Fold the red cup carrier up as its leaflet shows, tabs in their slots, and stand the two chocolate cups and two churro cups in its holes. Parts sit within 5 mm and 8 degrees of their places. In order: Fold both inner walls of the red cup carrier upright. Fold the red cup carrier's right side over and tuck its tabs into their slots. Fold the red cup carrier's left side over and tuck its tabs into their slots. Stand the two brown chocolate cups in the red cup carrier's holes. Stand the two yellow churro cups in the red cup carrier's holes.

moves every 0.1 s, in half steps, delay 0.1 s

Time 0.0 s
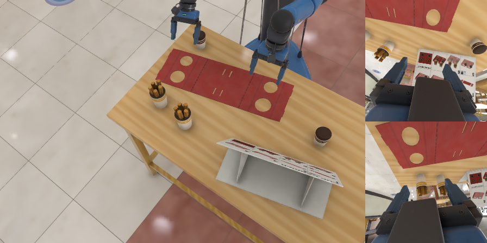C561 R463813515481583447593497462094e526777606 L540794447479593471588505453094e594771524

hold
B500500494
B501501479
B503501462
B504501452
B504501450
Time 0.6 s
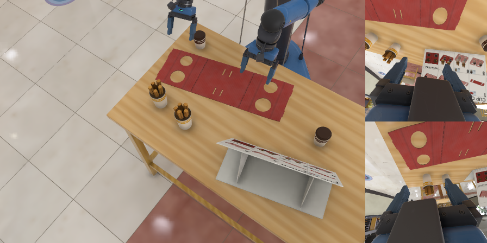C561 R458813523477583449589497455094e527777608 L528794450477593473584505446094e590771522

L498500500 B503501458
B502501474
hold
hold
hold
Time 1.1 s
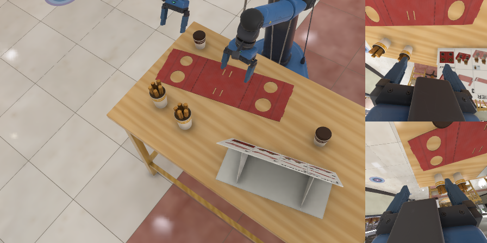C561 R451813534472583451584497446094e529777612 L513794454475594475578505437094e581771519

hold
hold
hold
hold
hold
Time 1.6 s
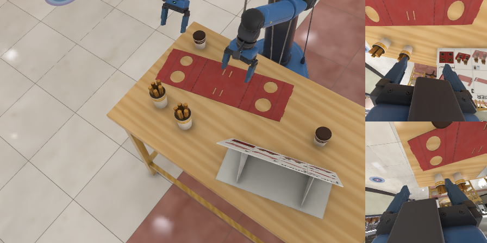C561 R451813534472583451584497446094e529777612 L513794454474594475578505437094e581771519

hold
R500510498509484507500 L523514507502490502500
R495522495518466516500 L546530515509476505500
R496528497527444525500 L554546518517448510500
R498528498534428530497 L554554516526420513497
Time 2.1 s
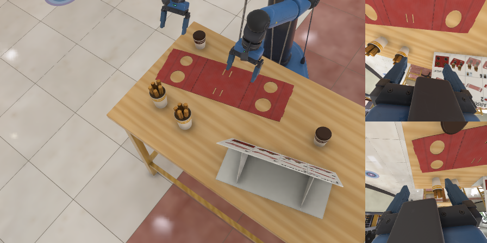C561 R450817533473585454592509462094e528777611 L520799456475594476586510449094e585773522

R500528498536420530500 L550556516530406513500
R498526498536416530496 L544552515530404513496
R498526500535414526500 L540548513527402511506
R498526500533414524500 L540546513525402509500
R498526498531412522500 L540546513523402507500
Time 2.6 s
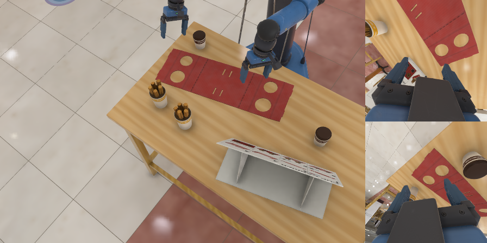C561 R450824533481592467583533544090e521778606 L533813460482597483589523539090e593776528

R500524498530410519500 L540544515523402507500
R498524500530410517503 L542544515521400506500
R498526498528410515497 L542544515521400504497
R498528498525408511500 L542546515518402502500
R498530498525406509493 L544546515516400500496
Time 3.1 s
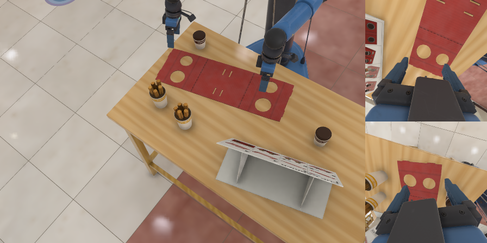C561 R449832533488597480513521597093e515778600 L544826464490599491517511598090e598777532

R498530496523408505500 L546546517514400500506
R496532497521408504492 L548548516514400498500
R496536497518406502500 L554554518512400497500
R495544495518408498500 L559560519509402495500
R493554493514424496500 L557568521507424495500
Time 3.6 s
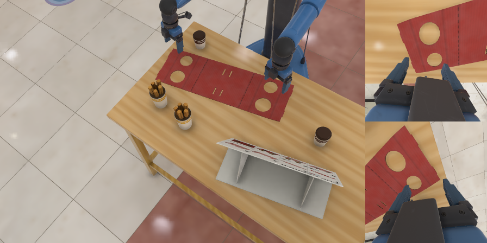C561 R448842532497600494430502572085e507777593 L558840468497600497429500571086e602778536

R493562493510444497500 L551570518504450498500
R495552495506470499500 L534554512502474500503
R498534498502492500503 L517536506
R500516500 L504516502
L500504500
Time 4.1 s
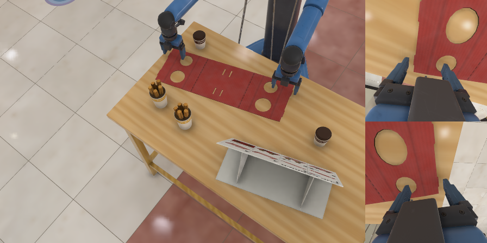C561 R447855530500600501410500544085e501776586 L568855472499600500410499544086e605778540

L500500500500500498503
R500500502498500500496 L500498500500500498495
L500498500
hold
hold
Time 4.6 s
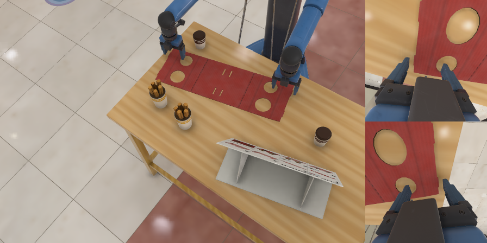C561 R447855530500600499410500544084e501776586 L568855472500600500410500544084e605778540

hold
R502510500 L500512502
R502520502 L500522502
R500522504 L500522500
R500518502 L500516500
R500512500 L500510500
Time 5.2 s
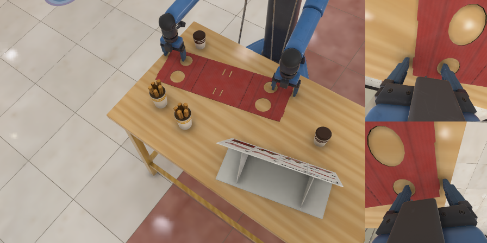C561 R447859531500600499410500544084e500775585 L568859472500600500410500544084e605778539

R500506500 L500506500
L502506500
hold
R500504500502500500478 L502506500500500500478
hold
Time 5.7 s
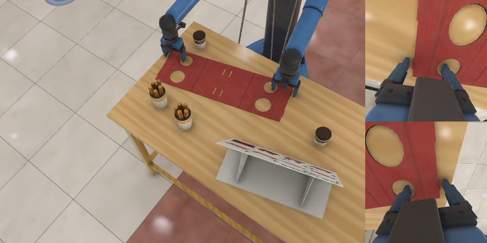C561 R447860531500600500410500544084e500775585 L568860472500600500410500544084e604778538

hold
hold
hold
R502504500500500500500
hold
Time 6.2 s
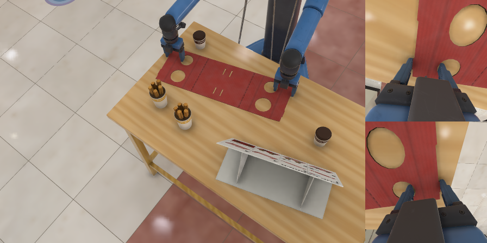C561 R447860531500600500410500543069e500775585 L568860472500600500410500544067e605778539

hold
R500504500500502500493
hold
R500504500500502500504
L498506502
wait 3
R500500500505504511500 L498502502495500489500
R500494500511504525500 L498496502489500475500
R502492500514504531500 L498494502486500469500
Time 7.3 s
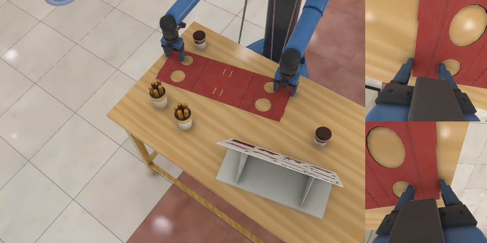C561 R447859531497600502410496543068e501775585 L568859472503600498410503544067e604778539

R502492500514504531500 L498494502487500471500
R504494500513504529500 L496494502487500471500
R504494500511502525500 L496496502489500473500
R502500500503502508500 L498502502497500492500
R500508500494502487514 L500508500506500513514
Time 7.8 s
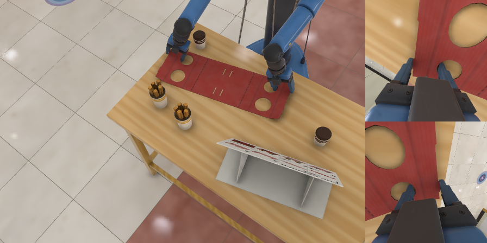C561 R448856531471595514415467541067e506776586 L567856472529595486415532541066e601778537

R498510500489504477511 L502510500511500521512
R496506500487502477500 L502510500511502523500
R500506500489502479500 L502508500511500521500
R500506500492502481500 L502506500510500519500
R498506500492500481500 L502506500508500517500
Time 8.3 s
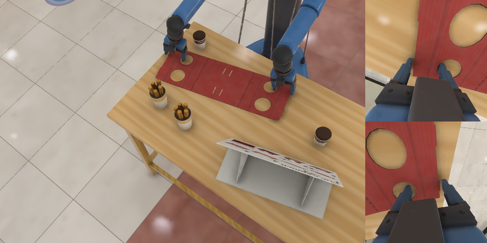C561 R447858531488599506411487544078e503776586 L567858472511599494411513544077e604778539

R498506500490500483500 L502504500508500517500
R498502500495500489500 L500502500
hold
R500500500500500500500
hold
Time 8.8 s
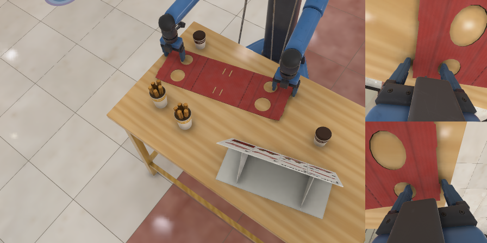C561 R447859531500600500410500544078e500775585 L568859472500600500410500544078e605778539

R504500502 L500500500
R512500503 L491500505500502502500
R521498504500502500500 L483500510
R516490502 L485490510
R516484498 L487480508
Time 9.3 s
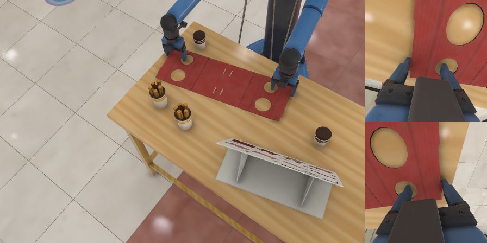C561 R449859531499600500411499545079e502776586 L566859472500600500411500545080e605778539

R517480494 L485478508
R519482494 L483480508
R521488491 L481486508
R521492491 L481490508
R523494491 L477492511
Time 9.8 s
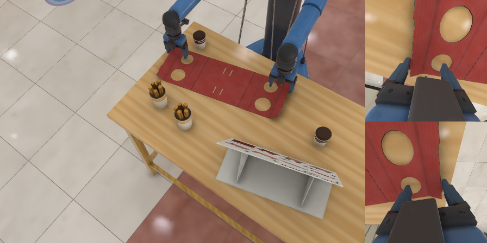C561 R451853531498600501411498545080e504776588 L564854474501600499411501545080e605778540

R525496489498500496460 L475492511502500504460
R529498489499500494460 L473494513502500504460
R525498489499500494460 L477496511502500502460
R511500495 L489500505500500502460
R496502502500500498460 L504502498500500502460
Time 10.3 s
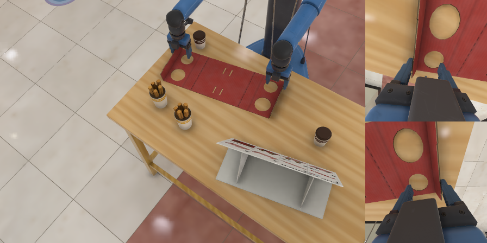C561 R456851528499600500411499545066e506777589 L559851477501600500411501545059e605778540

R489506505500500500461 L511504493500500502468
R487508508 L513506492
R485508508 L513506492
R485508508500500498500 L515508492
R483510508 L517510492
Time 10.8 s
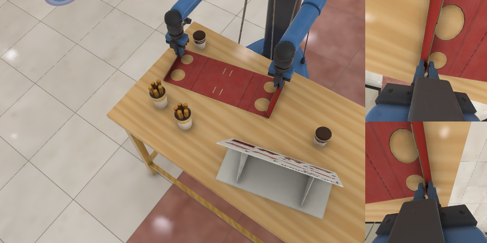C561 R453852530499600500411499545013e505777588 L562852475500600500411500545013e605778540

R485508508 L517508492
R491504505 L509504495
hold
hold
R500500500500500500487 L500500500500500500487
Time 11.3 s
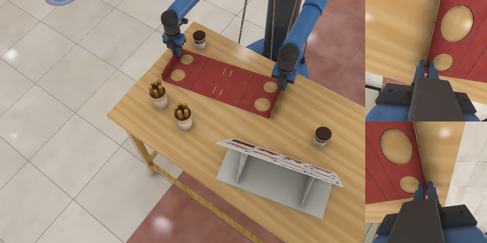C561 R450854531500600500411500545013e503776588 L565854473500600500411500545013e605778540

hold
hold
hold
hold
hold
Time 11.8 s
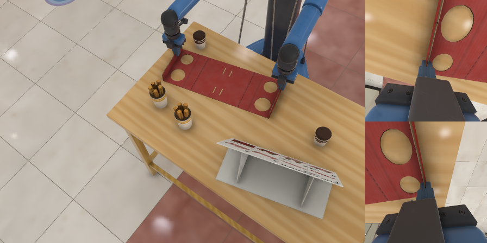C561 R450854531500600500411500545002e503776588 L565854473500600500411500545002e605778540

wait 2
R504490498503500508500 L498490500497500494500
R506480497506500515500 L494480501492500487500
R508478497508498515500 L492478503492500485500
R510478497508498515500 L493478505492498485500
R511476495506498515500 L489474505492498485500
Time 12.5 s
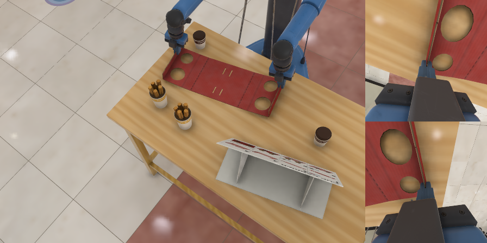C561 R451850531489599506412488545002e506777589 L564850474510599495412512545002e605778540

R513474494506500513500 L485472506492500487500
R517470492506500513500 L481470508494500487500
R523470489506498513500 L479468511494500487500
R527472487505498511500 L475470513495500489500
R529474487505498511500 L471472513495500489500
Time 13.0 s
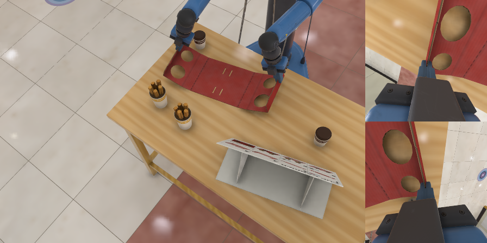C561 R454841529472595514415469543002e509777590 L561842475527595486415531543002e602778539

R532476484505498509500 L465474514495500491500
R536480484503498508500 L464478516495500493500
R536482484503498506500 L464480516497500494500
R534484484503498506500 L466482516497500494500
R530486484503498506500 L468486516497498494500
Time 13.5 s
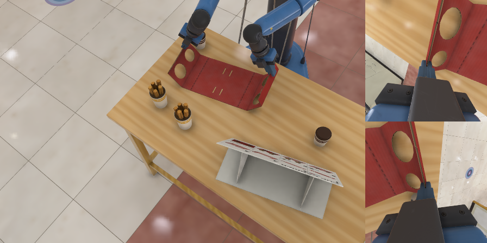C561 R462834525461590520420456541002e512777589 L554834479539590480420543541002e597777537

R525490487 L475490511
R500500500495498489500 L500498498505500511500
R475508513487498473500 L525506487513500527500
R466514518484498466500 L536514482516498532500
R466520518484500466500 L536520482516498532500
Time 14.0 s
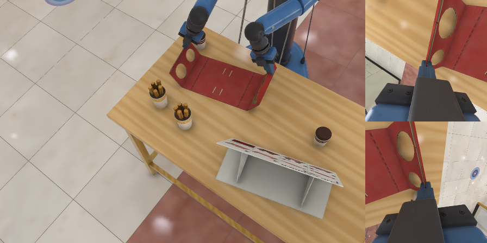C561 R462833525470594515416467543002e511777589 L554833479529594485416533543002e598777537

R468524516484500468500 L532522484516498532500
R471522513484498468540 L527522487516498532540
R477516511484500470540 L523518489516498530540
R483510508485500472540 L517512492513498529540
R491504505490498483540 L510504497508498517540
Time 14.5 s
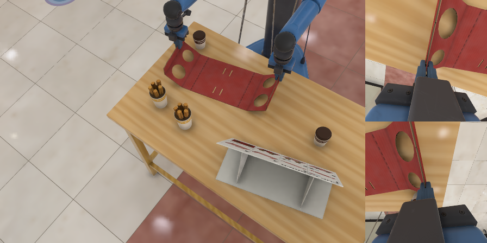C561 R454839529501600500411501545003e507777590 L561839475499600501411498545015e605778541

R496500502497500494540 L504500500503500506534
R500500500500500500531
hold
hold
hold
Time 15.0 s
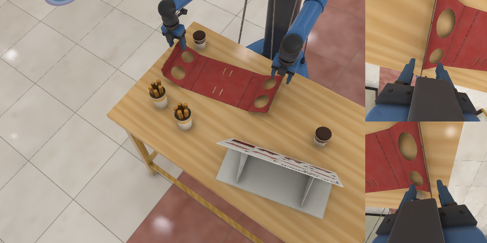C561 R453839530506600496411507545056e505777589 L562839475493600504411493545056e606778542

hold
R498492504 L492480503
R495482507 L481464508500500504476
R485476510500502500500 L452472522503500512500
R478476515 L424490535508500517462
R472484515 L409504533507500523500
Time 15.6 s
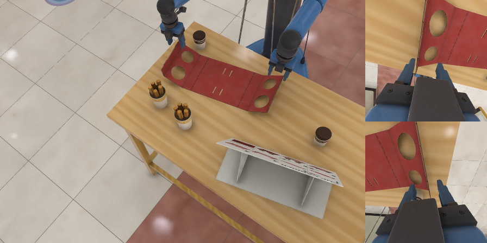C561 R452836531506600496411507545056e505777590 L557834477490599505411489545056e606778542

R468492516 L404516526503498528466
R466496518 L407522513500494532500
R468502518 L412526504498492534492
R475514513 L413528500498492534500
R487526508 L417530498496492533494
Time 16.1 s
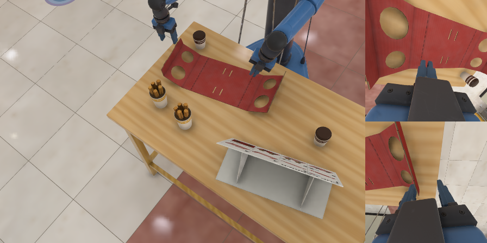C561 R443834536506600496411507545056e501776589 L532838483464593506416465542006e604778540

R496534502 L423542497496492531500
R500536498 L433554498495494529500
R504534498 L457560497496496519500
R504528500 L484562500499498508500
R504518500 L496546500
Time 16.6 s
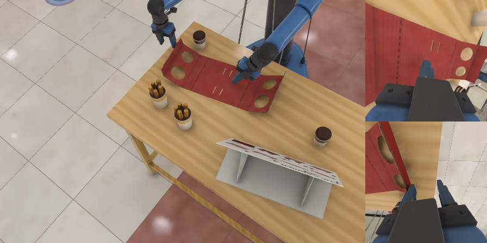C561 R442842536506600497411507545056e500776588 L513851483442582502425446538000e600778536

R504508498 L502528500
R517496492497500492500 L502512498
R531484486492500485500
R532476482490500481500 L502508500
R532474482489500477500
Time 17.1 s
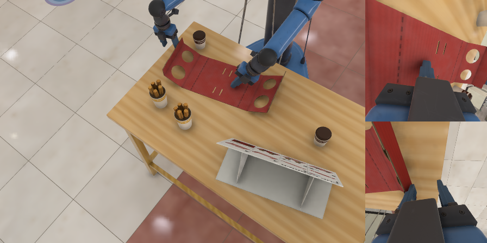C561 R445843535512599494412513545056e500776588 L512857483441580501426445538000e598777534

R536476480489500475500
R540478479489500475500
R544480477487500475500
R547484474487500475500
R551488472489500475500
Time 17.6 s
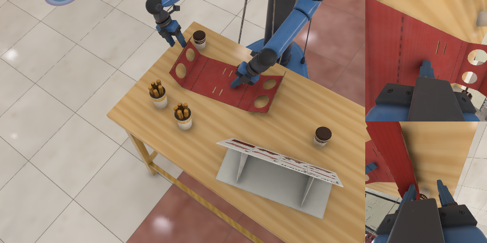C561 R456837529533593483417537542056e499776588 L512857483441581501426445538000e598777534

R555492469489500475500
R560494467487500475500
R564498466487500475500
R561508469489500475500
R555518471489500475500
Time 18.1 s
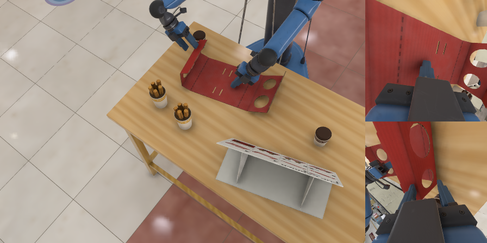C561 R471834521554580472429560536056e500776588 L512857483441580501426445538000e598777534

R548526476487500477500
R542530479487500477500
R540534479489500477500
R534532480492500481500
R521520489495500491500
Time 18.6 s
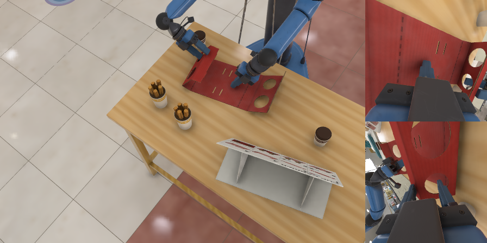C561 R485841514570562464445579528056e498775585 L512857483441580501426445538000e598777534

hold
R500502500
hold
R500500498502500500484
R505496495505500507500
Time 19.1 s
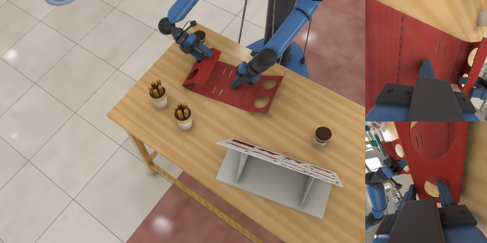C561 R487843513573558462449582526056e497775584 L512857483441580501426445538000e598777534

R509492493506500515460
R507494495508500515460
R503494496508500513463
R502496498505500509500
R502498498503500506500
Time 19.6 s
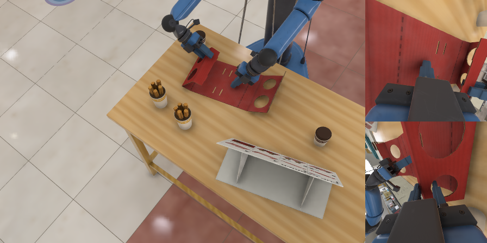C561 R489842512566567466440574530025e502776586 L512857483441580501426445538000e598777534

hold
hold
hold
hold
R505502495505502507500
R513504492510502515500
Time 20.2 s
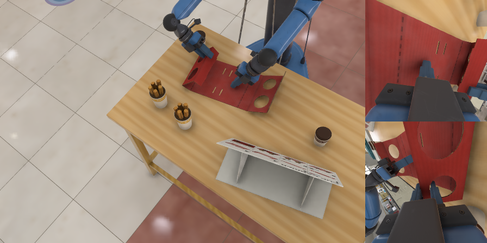C561 R489841512564569467438572531023e503776587 L512857483441580501426445538000e598777534

R521506487513502523500
R528508485515502526500
R528510485518502530500
R526512485518502530500
R525516487516502530500
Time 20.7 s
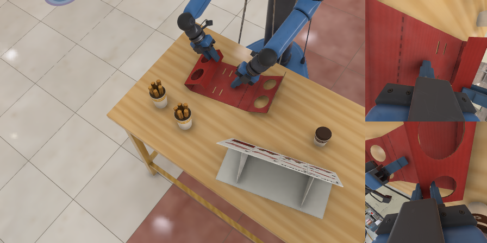C561 R496843509543587478422549539023e509777590 L512857483441581501426445538000e598777534

R523518487516502530500
R521522489516502530500
R519522490516502530500
R521522487515502528500
R521522487513502527500
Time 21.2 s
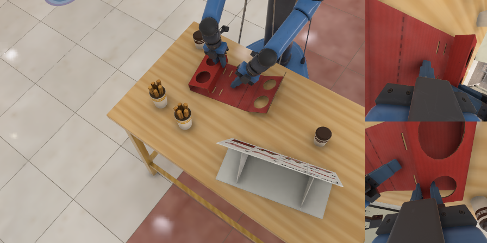C561 R502849506515599492412517544023e512777587 L512857483441581501426445538000e598777534

R513516492511502521500
R503510496508502515500
R498508498505502509500
R496506500503502506500
R490508503500502504490
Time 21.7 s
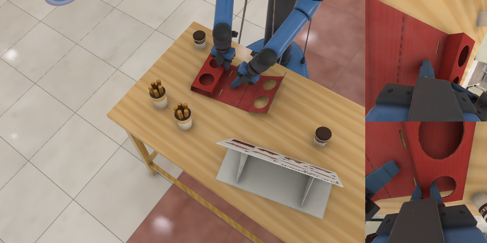C561 R504852504500600500411500545023e514776582 L512857483441580501426445538000e598777534

R485510508
R481510508
R479512511
R489514505
R500514500
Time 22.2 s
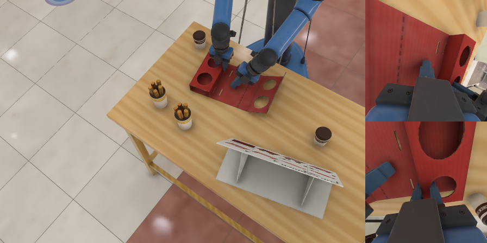C561 R502852505500600500411500545023e513776582 L512857483440580501426445538000e598777534

hold
hold
R498502498500500500500
hold
hold
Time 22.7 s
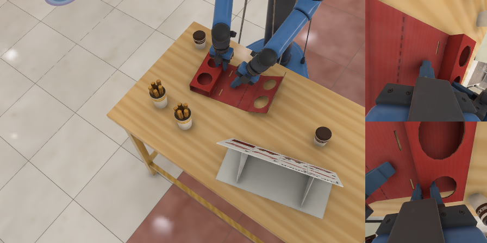C561 R502853505499600500411499545023e513776582 L512857483441580501426445538000e598777534

hold
R500500498
hold
hold
hold
R500500498500500500515
R500500498500500500513
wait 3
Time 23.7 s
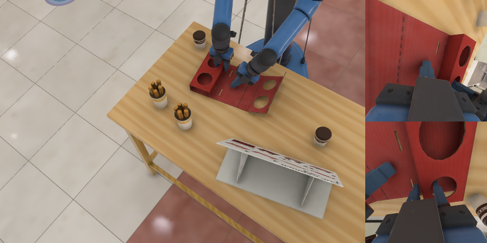C561 R502853505499600500411499545038e513776582 L512857483441581501426445538000e598777534

hold
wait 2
R498486500500502500500 L506486499
R498468500500502500497 L516462496500500496514
R496452498496502497507 L535440492501502492508
R493446495491502491490 L560432493502504486513
